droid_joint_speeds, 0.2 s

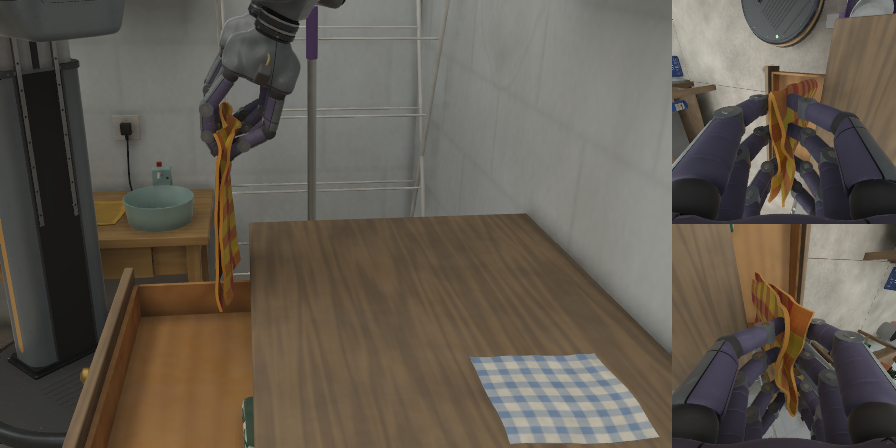R joints 83 13 -80 36 -105 113 -25, 704 -146 1021, -35 -21 -91, -62 -68 39, 1, tips 22 -5 175, 22 16 175, -22 9 177, -22 -11 176. L joints 75 14 -72 58 -88 98 89, 626 -74 1028, -30 -23 -92, 64 67 -38, 0, tips 22 10 175, 22 -9 177, -22 -10 178, -22 11 176. Torso joints 705. Camera 1467 -866 1314, -57 73 -38, 79 62 1

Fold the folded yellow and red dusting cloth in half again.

[-0.02, -0.01, 0.00, -0.02, 0.00, -0.02, -0.01, 1.00, 0.000, 0.000, 0.000, 0.000, 0.000, 0.000, 0.000, 0.000, 0.000, 0.000, 0.000, 0.000, 0.00, -0.03, -0.03, -0.05, -0.01, 0.03, -0.01, 1.00, 0.000, 0.000, 0.000, 0.000, 0.000, 0.000, 0.000, 0.000, 0.000, 0.000, 0.000, 0.000, 0.000]
